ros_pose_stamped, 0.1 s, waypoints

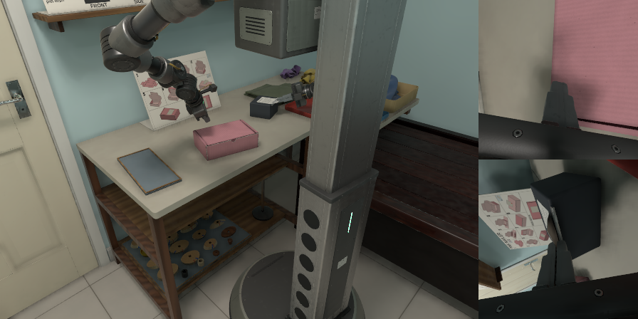R 542 -385 87, 70 63 -33, -30 -15 -94, 0. L 509 59 126, 25 -49 -83, -84 31 -44, 0. Base. Camera -575 685 676, 69 -50 -52, -60 -80 -3
right_pose: {position: {x: 0.5423, y: -0.3852, z: 0.0873}, orientation: {x: -0.729, y: 0.364, z: -0.213, w: 0.539}}
right_gripper: {position: 0.0000}
left_pose: {position: {x: 0.5090, y: 0.0592, z: 0.1257}, orientation: {x: 0.510, y: -0.810, z: 0.288, w: 0.026}}
left_gripper: {position: 0.0000}
base: {forward: 0.0000, left: 0.0000, turn_left: 0.000}

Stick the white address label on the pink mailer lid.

right_pose: {position: {x: 0.5363, y: -0.3932, z: 0.1273}, orientation: {x: -0.733, y: 0.364, z: -0.213, w: 0.534}}
right_gripper: {position: 0.0001}
left_pose: {position: {x: 0.5094, y: 0.0598, z: 0.1255}, orientation: {x: 0.505, y: -0.811, z: 0.293, w: 0.024}}
base: {forward: 0.0000, left: 0.0000, turn_left: 0.001}
